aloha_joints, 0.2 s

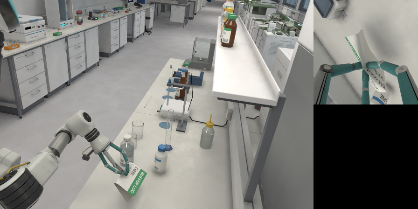R joints 143 6 -89 111 83 -93 -16, 628 155 129, 67 0 -74, -37 87 -33, 4, tips 0 -9 200, 6 4 200, -8 4 200. Torso joints 132. Base. Camera 889 -651 890, -16 88 -45, 97 21 7
[2.491, 0.108, -1.557, 1.934, 1.445, -1.621, -0.272, 0.02, 0.000, -0.009, 0.200, 0.006, 0.004, 0.200, -0.008, 0.004, 0.200, 0.132, 0.000, 0.000, 0.000]

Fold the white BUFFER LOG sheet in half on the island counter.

[2.486, 0.109, -1.564, 1.959, 1.439, -1.620, -0.248, 0.02, 0.000, -0.008, 0.200, 0.006, 0.003, 0.200, -0.008, 0.004, 0.200, 0.132, 0.000, 0.000, 0.000]
